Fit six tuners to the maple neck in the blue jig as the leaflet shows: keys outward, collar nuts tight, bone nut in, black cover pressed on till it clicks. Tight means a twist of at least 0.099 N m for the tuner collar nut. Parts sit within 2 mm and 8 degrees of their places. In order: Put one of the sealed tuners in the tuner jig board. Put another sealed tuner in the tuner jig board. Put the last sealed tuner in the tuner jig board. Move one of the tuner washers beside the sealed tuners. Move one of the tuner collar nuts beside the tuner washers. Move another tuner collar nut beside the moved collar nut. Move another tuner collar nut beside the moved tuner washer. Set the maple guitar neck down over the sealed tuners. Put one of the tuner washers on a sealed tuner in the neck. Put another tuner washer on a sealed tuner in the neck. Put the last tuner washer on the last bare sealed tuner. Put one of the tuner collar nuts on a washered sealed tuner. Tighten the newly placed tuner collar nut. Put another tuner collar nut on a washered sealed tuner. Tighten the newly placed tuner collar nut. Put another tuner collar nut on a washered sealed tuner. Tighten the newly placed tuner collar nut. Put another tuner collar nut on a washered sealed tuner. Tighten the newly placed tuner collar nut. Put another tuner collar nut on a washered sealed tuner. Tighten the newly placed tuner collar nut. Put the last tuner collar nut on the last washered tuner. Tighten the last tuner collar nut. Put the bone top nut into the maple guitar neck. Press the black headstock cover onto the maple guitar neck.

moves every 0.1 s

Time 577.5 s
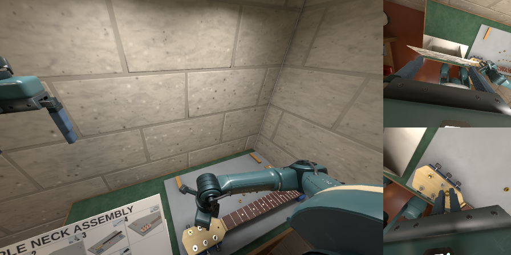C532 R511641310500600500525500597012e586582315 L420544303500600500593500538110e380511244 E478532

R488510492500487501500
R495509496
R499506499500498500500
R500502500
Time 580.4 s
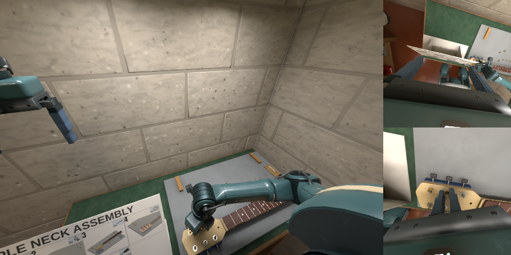C532 R509649309501600500580499560012e583590311 L420544303500600500593500538110e380511244 E478532

R498499499499556501500e501515485
R498499500499556501500
R498499500499556501500
R497499500499556502500
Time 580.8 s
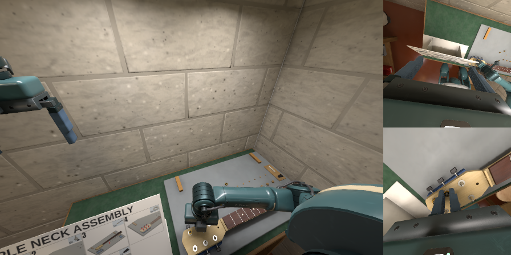C532 R509649308502600500599499484012e583596305 L420544303500600500593500538110e380511244 E478532

R497499500499556502500e499517481
R497499500499557502500
R497499500499557502500e498511487
R497499500499556501500e499503496
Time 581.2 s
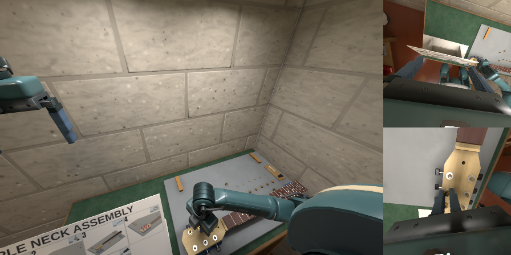C532 R509649308501600500556499417012e582602298 L420544303500600500593500538110e380511244 E478532

R497499500499556501500e499501498
R497499500500556501500e499501499
R497499500500556501500e500501500
R497499501499556502500e500500501
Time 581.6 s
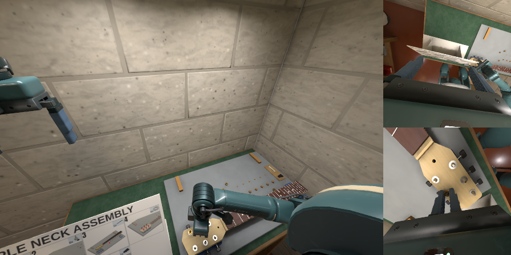C532 R509649308501600500478500402012e582602298 L420544303500600500593500538110e380511244 E478532

R497499501499556502500e500501500
R497499501499556501500e499501499
R497499501499557501500e499500500
R497499500499556501500e500499501
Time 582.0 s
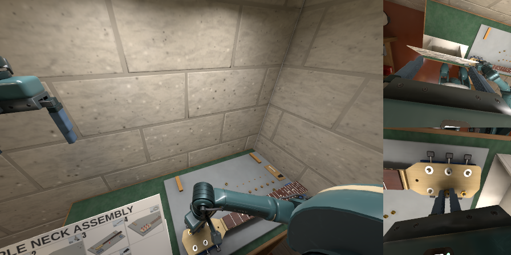C532 R509649308501600499415501448012e582602298 L420544303500600500593500538110e380511244 E478532

R497499500500556501500e500501500
R497499500500556501500e500502498
R497499500499556502500e501500500
R497499500499555502500e501499501
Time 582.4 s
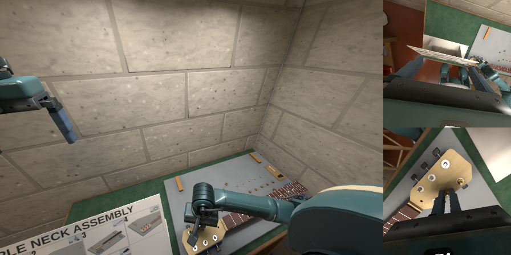C532 R509649308501600500403501525012e581603297 L420544303500600500593500538110e380511244 E478532

R497499500499547502500e500500500
R498499500499535501515e500500500
R498499500500512501509
R499500501501490501500
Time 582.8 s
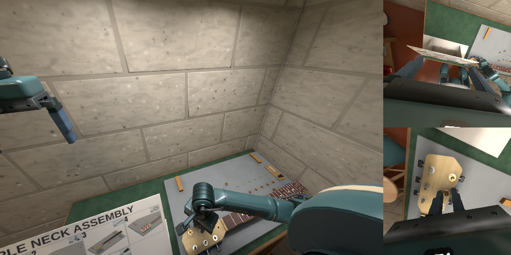C532 R509649308501600500418500558021e582602298 L420544303500600500593500538110e380511244 E478532

R500501500501467500500
R500501500501452500500
R500500500501445500500
R501500500501443500500
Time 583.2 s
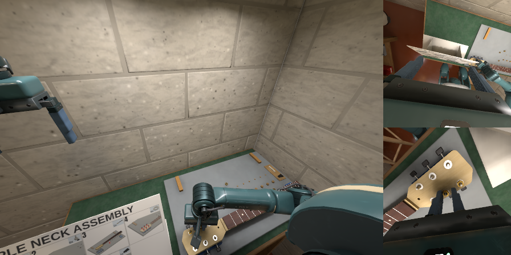C532 R508649308500600501400500494021e583597303 L420544303500600500593500538110e380511244 E478532

R501500500501444500500
R501500499501444499500
R500500499501444499500
R500500500500444500500
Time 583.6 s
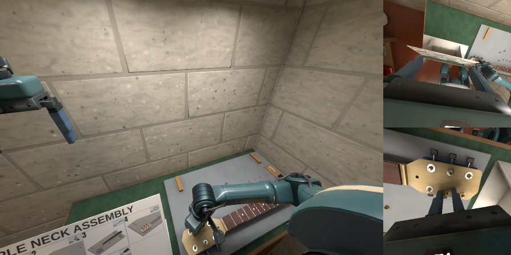C532 R508649308500600500436501424021e583591310 L420544303500600500593500538110e380511244 E478532

R500500500500444500500
R501500500501444500500
R501500500501444500500
R501500500501444500500
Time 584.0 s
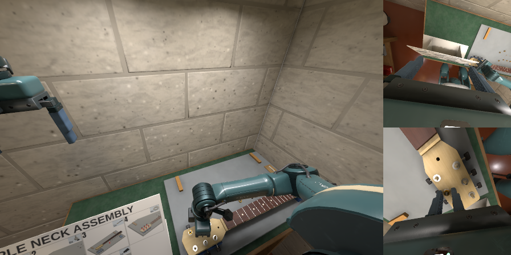C532 R509649308500600500511500401021e582586315 L420544303500600500593500538110e380511244 E478532

R500500500501444500500
R500500500501444500500
R500500500500444500500
R501500499500444500500
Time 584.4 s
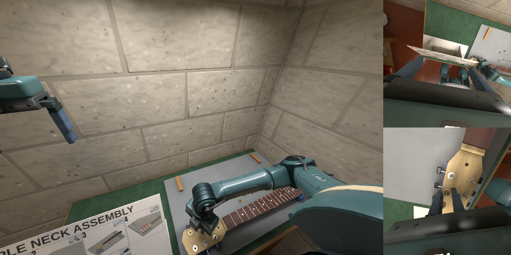C532 R508649308500600500580500439021e581581319 L420544303500600500593500538110e380511244 E478532

R500500500501444500500
R500500500501444500500
R500500500501443500500
R501500500501444500500
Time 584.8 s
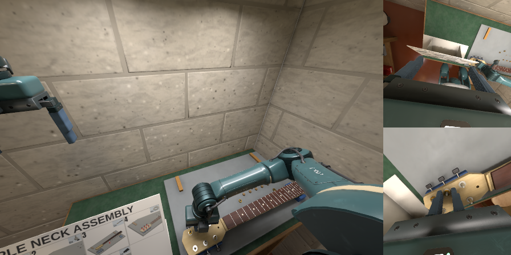C532 R509649308500600500599500515021e580576322 L420544303500600500593500538110e380511244 E478532

R500500500501444500500e493485510
R500500500500443500500
R501500500500444500500
R501500500501446500500
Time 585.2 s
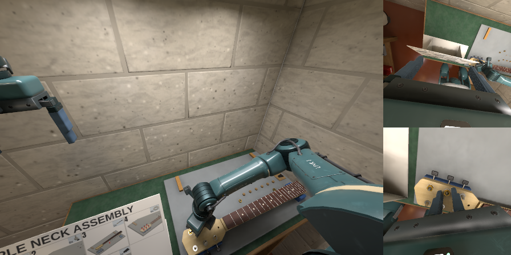C532 R509649308500600500557500582021e577569326 L420544303500600500593500538110e380511244 E478532

R501500500501454500500
R500500500500464500500
R500500500500479500500
hold
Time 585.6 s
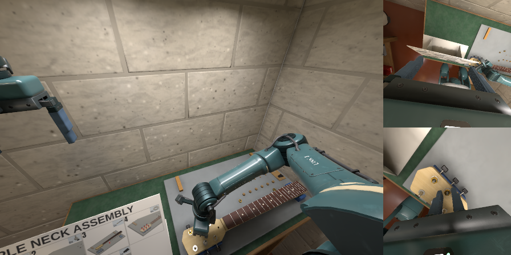C532 R509649308500600500517500599021e576566328 L420544303500600500593500538110e380511244 E478532

hold
hold
R499500500500508500488
R499500500500519500500
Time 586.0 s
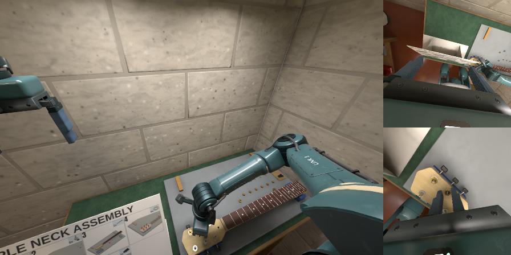C532 R508649308500600500524500597016e575566328 L420544303500600500593500538110e380511244 E478532

R500500500500535500500
R500500499499548500500
R500500500499554500494
R499500500499556500500
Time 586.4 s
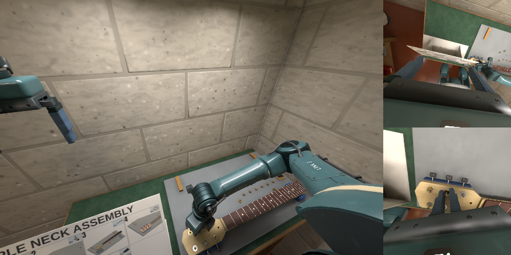C532 R509649308500600500580500560012e578571325 L420544303500600500593500538110e380511244 E478532

R499500500499556500504
R499500500499556500500
R499500500499556500500e504509494
R500500500499556500500
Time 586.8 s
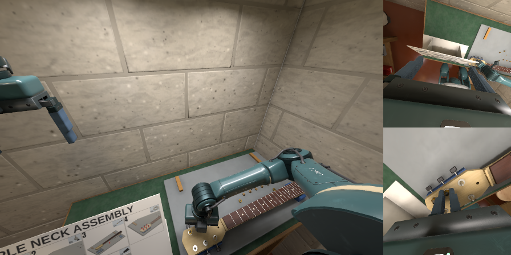C532 R508649308500600500599500484012e579576322 L420544303500600500593500538110e380511244 E478532

R500499500499556500500
R500499500499557500500
R499500500500556500500
R499499500500556500500
